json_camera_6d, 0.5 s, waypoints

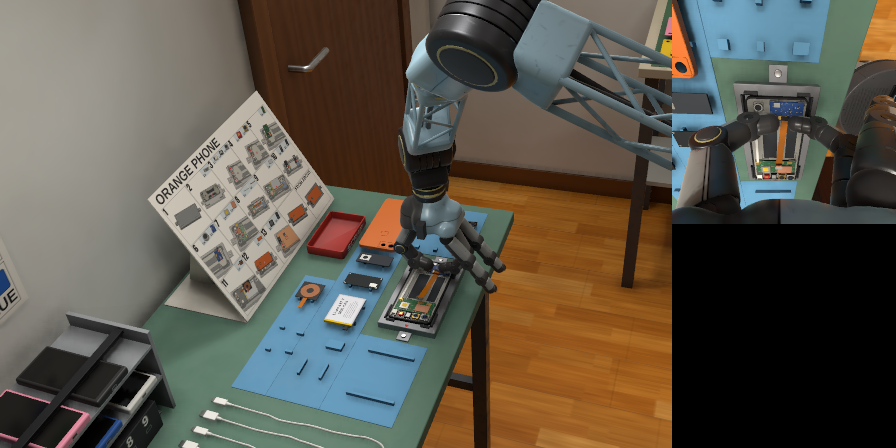R 194 87 1561, 14 80 58, 91 12 -40, 9, tips 0 -18 158, 30 115 165, 0 15 161, -30 113 166. Camera 1034, -12 -80 -59
{"arm": {"position": [0.194, 0.087, 1.561], "rotation": [0.395, -0.581, 0.712, 0.908, 0.125, -0.401], "gripper": 0.009, "thumb": [0.000, -0.018, 0.158], "index": [0.030, 0.115, 0.165], "middle": [0.000, 0.015, 0.161], "ring": [-0.030, 0.113, 0.166]}}

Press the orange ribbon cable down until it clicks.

{"arm": {"position": [0.192, 0.108, 1.531], "rotation": [0.389, -0.578, 0.718, 0.899, 0.069, -0.432], "gripper": 0.009, "thumb": [0.000, -0.017, 0.158], "index": [0.030, 0.123, 0.159], "middle": [0.000, 0.015, 0.160], "ring": [-0.030, 0.124, 0.158]}}
